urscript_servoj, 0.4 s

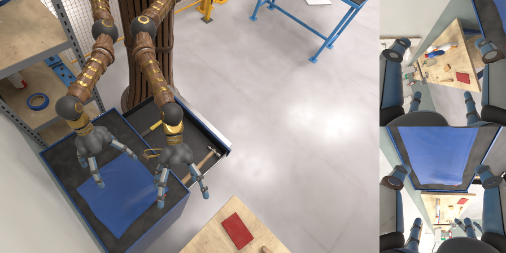R joints -26 84 69 36 -49 -83 -101, 1001 -13 1237, 28 31 -91, -10 95 30, 195, tips 0 -110 179, 109 0 179, 0 109 179, -109 0 179. L joints -26 91 96 53 -76 -36 24, 1113 279 1293, 77 18 -62, -24 -81 -54, 195, tips 0 110 179, 110 0 179, 0 -110 179, -110 0 179. Torso joints 517. Camera 1326 240 2147, -49 7 -87, -3 99 10
servoj([-0.4458, 1.4672, 1.2046, 0.6276, -0.8504, -1.4456, -1.7631]) # right
rq_move(0) # right
set_thumb([0.000, -0.110, 0.179]) # right
set_index([0.109, 0.000, 0.179]) # right
set_middle([0.000, 0.109, 0.179]) # right
set_ring([-0.109, 0.000, 0.179]) # right
servoj([-0.4546, 1.5890, 1.6681, 0.9190, -1.3323, -0.6301, 0.4203]) # left
rq_move(0) # left
set_thumb([0.000, 0.110, 0.179]) # left
set_index([0.110, 0.000, 0.179]) # left
set_middle([0.000, -0.110, 0.179]) # left
set_ring([-0.110, 0.000, 0.179]) # left
set_torso([0.517])

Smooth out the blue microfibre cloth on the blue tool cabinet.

servoj([-0.4424, 1.4728, 1.1988, 0.6221, -0.8485, -1.4513, -1.7585]) # right
servoj([-0.4518, 1.5944, 1.6660, 0.9129, -1.3425, -0.6339, 0.4286]) # left
set_torso([0.469])
